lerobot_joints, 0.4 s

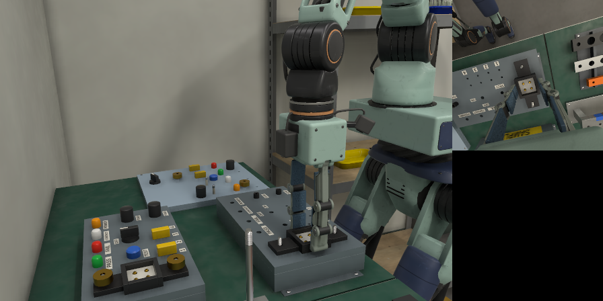R joints -34 35 -4 112 4 32 27, 419 231 58, 0 0 -100, 0 100 0, 51. Torso joints 380. Base. Camera 713 704 348, -31 -91 -28, -94 33 -3
{"j1.pos": -33.6, "j2.pos": 35.3, "j3.pos": -3.6, "j4.pos": 112.4, "j5.pos": 4.3, "j6.pos": 32.3, "j7.pos": 27.2, "grip.pos": 37, "t1.pos": 379.9, "forward.pos": 0.0, "left.pos": 0.0, "turn_left.pos": 0.0}

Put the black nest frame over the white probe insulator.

{"j1.pos": -33.5, "j2.pos": 35.5, "j3.pos": -3.6, "j4.pos": 112.3, "j5.pos": 4.3, "j6.pos": 32.3, "j7.pos": 27.2, "grip.pos": 47, "t1.pos": 379.8, "forward.pos": -0.1, "left.pos": 0.1, "turn_left.pos": 0.0}
